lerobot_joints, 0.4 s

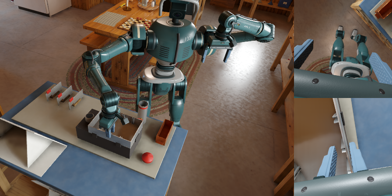R joints 86 52 -86 72 -93 90 139, 544 -380 163, 0 0 -100, 87 -50 0, 26. L joints 127 43 -84 114 129 -106 78, 317 149 418, 0 0 -100, 0 -100 0, 110. Torso joints 472. Base. Camera 1257 -388 1000, -74 17 -65, 14 99 9
{"right_j1.pos": 85.6, "right_j2.pos": 52.4, "right_j3.pos": -85.6, "right_j4.pos": 72.0, "right_j5.pos": -92.6, "right_j6.pos": 90.2, "right_j7.pos": 139.3, "right_grip.pos": 24, "left_j1.pos": 126.9, "left_j2.pos": 42.7, "left_j3.pos": -84.1, "left_j4.pos": 113.6, "left_j5.pos": 128.6, "left_j6.pos": -105.6, "left_j7.pos": 77.9, "left_grip.pos": 100, "t1.pos": 471.8, "forward.pos": 0.0, "left.pos": 0.0, "turn_left.pos": 0.0}

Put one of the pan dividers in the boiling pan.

{"right_j1.pos": 88.3, "right_j2.pos": 67.9, "right_j3.pos": -83.3, "right_j4.pos": 87.7, "right_j5.pos": -90.6, "right_j6.pos": 95.4, "right_j7.pos": 123.0, "right_grip.pos": 26, "left_j1.pos": 127.0, "left_j2.pos": 42.7, "left_j3.pos": -84.1, "left_j4.pos": 113.6, "left_j5.pos": 128.6, "left_j6.pos": -105.7, "left_j7.pos": 77.9, "left_grip.pos": 100, "t1.pos": 471.8, "forward.pos": -0.1, "left.pos": 0.1, "turn_left.pos": 0.0}
